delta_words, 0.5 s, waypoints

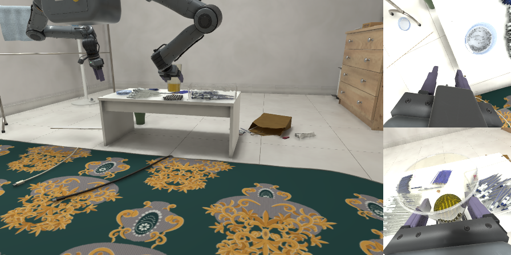R -101 166 1479, 23 54 81, 96 0 -27, 83. L -566 172 1643, 11 97 23, 65 11 -76, 44. Base. Camera 584, 0 29 96, 100 1 0

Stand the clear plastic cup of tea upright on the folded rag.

R down 35 near 1 tipaway 0 close 2 L away 1 B500500500
